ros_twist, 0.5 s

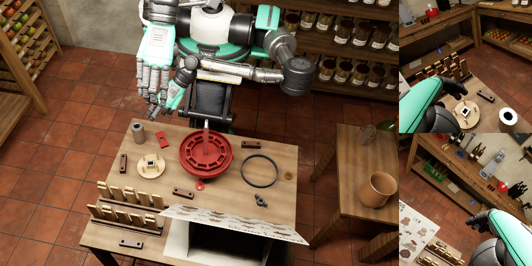R 560 -9 600, -1 0 -100, 100 0 -1, 96, tips 15 -12 123, 21 106 124, 4 106 125, -13 107 122, -28 104 102. L 357 -128 253, -12 -39 -91, -96 28 1, 84, tips 15 3 124, 24 -97 126, 6 -96 125, -10 -40 66, -21 -39 60. Base. Camera 1075 179 1146, -58 -12 -81, -21 98 0

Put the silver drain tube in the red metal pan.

right_twist: {linear: {x: 0.000, y: 0.000, z: 0.000}, angular: {x: 0.00, y: 0.00, z: 0.00}}
right_gripper: {position: 0.096}
right_thumb: {thumb_x: 0.000, thumb_y: 0.000, thumb_z: 0.000}
right_index: {index_x: 0.000, index_y: 0.000, index_z: 0.000}
right_middle: {middle_x: 0.000, middle_y: 0.000, middle_z: 0.000}
right_ring: {ring_x: 0.000, ring_y: 0.000, ring_z: 0.000}
right_little: {little_x: 0.000, little_y: 0.000, little_z: 0.000}
left_twist: {linear: {x: -0.019, y: -0.176, z: -0.189}, angular: {x: -0.15, y: 0.05, z: -0.11}}
left_gripper: {position: 0.084}
left_thumb: {thumb_x: 0.000, thumb_y: 0.000, thumb_z: 0.000}
left_index: {index_x: 0.000, index_y: 0.000, index_z: 0.000}
left_middle: {middle_x: 0.000, middle_y: 0.000, middle_z: 0.000}
left_ring: {ring_x: 0.000, ring_y: 0.000, ring_z: 0.000}
left_little: {little_x: 0.000, little_y: 0.000, little_z: 0.000}
cmd_vel: {linear: {x: 0.000, y: 0.000}, angular: {z: 0.000}}
